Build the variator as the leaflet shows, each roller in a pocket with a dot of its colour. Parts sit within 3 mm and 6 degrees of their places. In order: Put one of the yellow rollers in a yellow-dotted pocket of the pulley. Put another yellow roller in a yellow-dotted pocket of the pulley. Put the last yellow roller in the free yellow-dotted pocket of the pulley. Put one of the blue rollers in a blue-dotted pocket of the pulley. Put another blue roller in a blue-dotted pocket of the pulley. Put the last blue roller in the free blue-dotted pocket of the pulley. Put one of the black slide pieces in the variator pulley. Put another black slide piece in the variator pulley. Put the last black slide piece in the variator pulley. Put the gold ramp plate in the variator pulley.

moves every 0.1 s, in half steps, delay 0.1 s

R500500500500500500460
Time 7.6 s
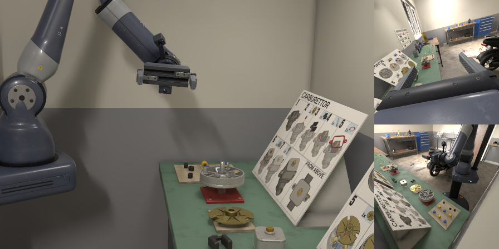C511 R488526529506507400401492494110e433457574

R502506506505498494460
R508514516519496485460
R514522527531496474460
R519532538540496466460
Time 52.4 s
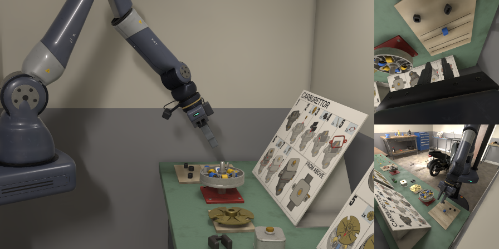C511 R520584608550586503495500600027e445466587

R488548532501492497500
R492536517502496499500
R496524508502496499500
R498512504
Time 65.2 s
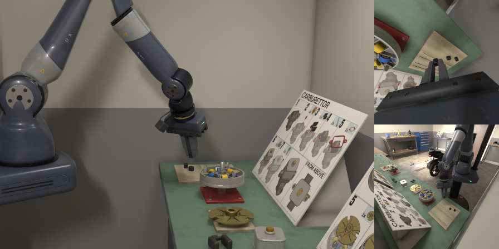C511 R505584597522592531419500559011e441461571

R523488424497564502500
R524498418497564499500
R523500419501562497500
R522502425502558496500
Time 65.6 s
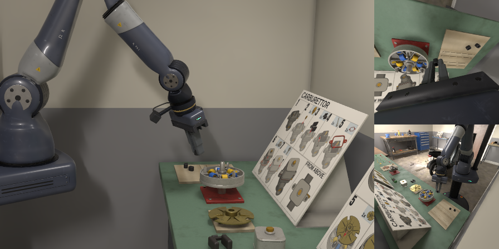C511 R510582581533593516455500589011e440460567

R519502436502550496500
R513506452501536497500
R507506471499522498500
R503504486
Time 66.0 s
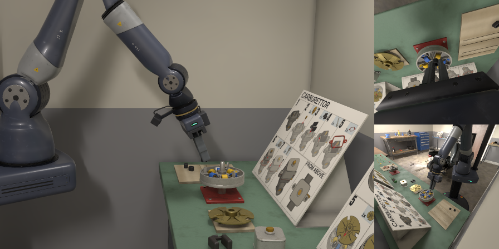C511 R513583568538592506485500599011e441460564

R501502494500504500500
hold
R499500498
hold
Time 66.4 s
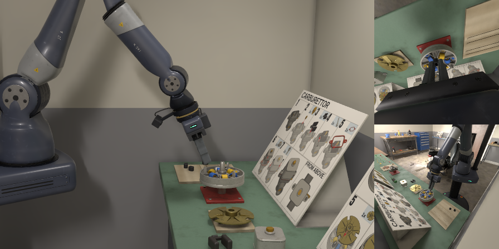C511 R514583567539592505489500599011e441461564

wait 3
R499504498
R499508498
R499510498
R499510498
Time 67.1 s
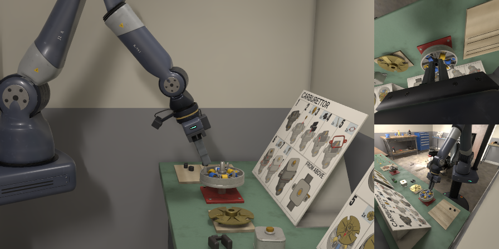C511 R514584567539592505489500599011e443461564

R500510500
R499510498
R499510498
R499508498
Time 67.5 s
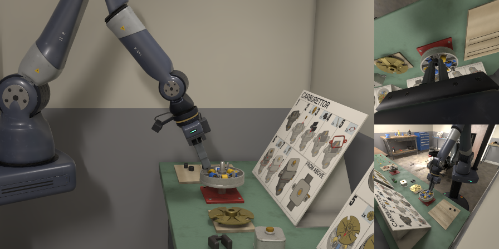C511 R514586567539592505489500599011e444462564

R499508498
R499510498
R499510498
R499506498
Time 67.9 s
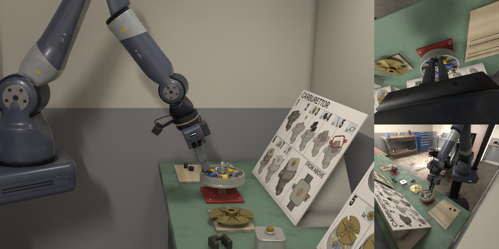C511 R514589567539592505489500599011e446463564

hold
hold
R499500498499500498514
R499500498499500498506
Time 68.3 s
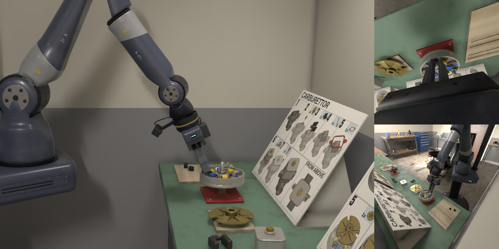C511 R514589567539592505489500599013e446463564

R500500500500500500500
hold
hold
hold
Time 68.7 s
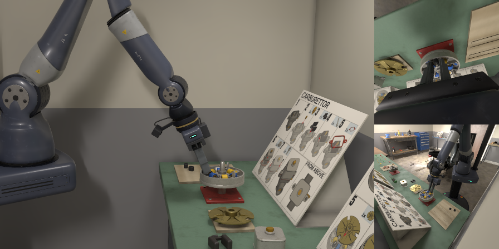C511 R514589567539592505489500599017e446464564

R497490499
R497474499
R496462515500494500504
R493460543500482500500
R489472573501468502500
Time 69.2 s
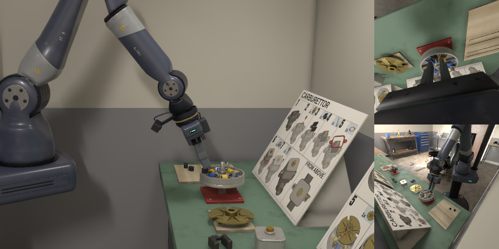C511 R513584569539592506485500599021e441460566

R484488593503460501500
R481496604503456498500
R480498606502454496500
R481502604504454495500
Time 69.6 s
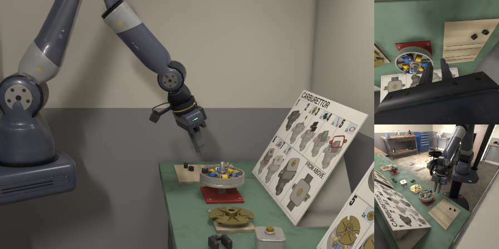C511 R510581590536592518456499590021e439460572

R483510606504454495500
R483522596504458495500
R485540581505464494500
R488550561504474495500
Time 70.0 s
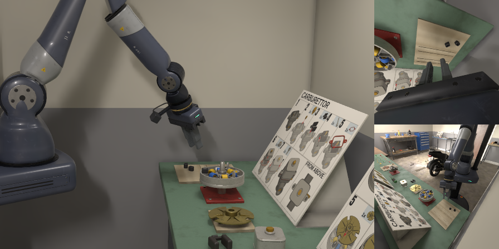C511 R506585611531590531430500572021e443463580

R492550542503482498500
R495540525503488498500
R498528511502494499500
R499516506
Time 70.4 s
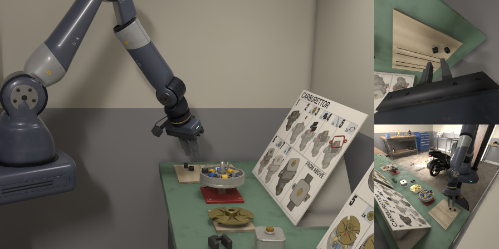C511 R505594619529589536422500562021e450469584

R498508501500498500500
hold
hold
hold
